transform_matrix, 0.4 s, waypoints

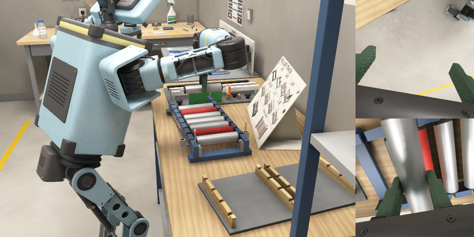R 440 -150 166, 0 0 -100, -45 -89 1, 35. L 370 328 264, 0 0 -100, -93 -36 0, 110. Base. Camera -532 -1278 682, 54 74 -41, 80 -60 -2
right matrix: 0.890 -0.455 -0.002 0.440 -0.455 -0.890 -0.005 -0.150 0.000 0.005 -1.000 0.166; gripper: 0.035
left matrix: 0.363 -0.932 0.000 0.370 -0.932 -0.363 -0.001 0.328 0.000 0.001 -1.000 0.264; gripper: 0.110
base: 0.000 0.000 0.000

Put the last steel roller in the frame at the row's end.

right matrix: 0.906 -0.423 -0.004 0.452 -0.423 -0.906 -0.002 -0.069 -0.003 0.004 -1.000 0.139; gripper: 0.026
left matrix: 0.363 -0.932 0.000 0.370 -0.932 -0.363 -0.002 0.328 0.002 0.000 -1.000 0.264
